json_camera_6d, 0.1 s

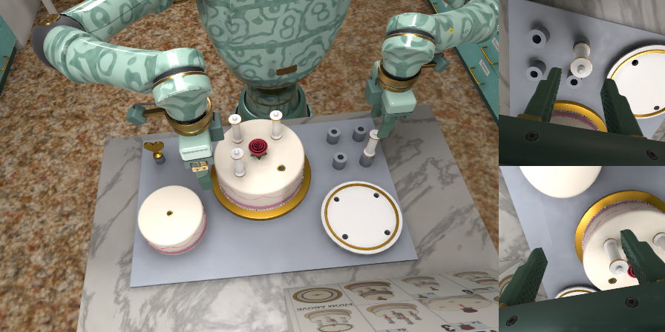R -82 -5 682, 6 54 84, -16 -83 54, 80. L 269 -90 774, 6 53 85, 7 84 -53, 44. Base. Camera 784, -6 -53 -84
{"right": {"position": [-0.082, -0.005, 0.682], "rotation": [-0.985, 0.168, -0.039, -0.163, -0.827, 0.538], "gripper": 0.080}, "left": {"position": [0.269, -0.090, 0.774], "rotation": [0.995, -0.098, -0.015, 0.075, 0.843, -0.532], "gripper": 0.044}, "base": [0.000, 0.000, 0.000]}

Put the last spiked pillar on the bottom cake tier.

{"right": {"position": [-0.082, -0.005, 0.682], "rotation": [-0.985, 0.168, -0.039, -0.163, -0.827, 0.538], "gripper": 0.080}, "left": {"position": [0.269, -0.087, 0.778], "rotation": [0.995, -0.101, -0.011, 0.079, 0.840, -0.537], "gripper": 0.044}, "base": [0.000, 0.000, 0.000]}
